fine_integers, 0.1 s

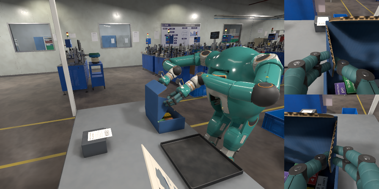R 567 -109 985, 84 13 -52, 16 -99 1, 0, tips 0 -7 145, 12 10 146, -12 8 145. L 565 109 985, 85 -9 -52, -11 -99 -1, 0, tips 0 7 145, 12 -10 146, -12 -7 146. Base. Camera 903 810 1304, -26 -91 -33, -96 29 -3
56687,-10911,98503,-26771,-2191,-14957,0,0,-654,14493,1152,1008,14627,-1151,802,14508,56536,10875,98460,26904,-1515,15200,0,0,692,14517,1151,-974,14626,-1152,-741,14576,0,0,0

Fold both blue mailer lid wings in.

55960,-10721,97457,-26364,-2413,-15792,0,0,159,14084,1152,-92,14227,-1151,602,14408,55901,10764,97506,26567,-1572,15906,0,0,-208,14017,1151,-74,14326,-1152,-207,14368,6,11,1
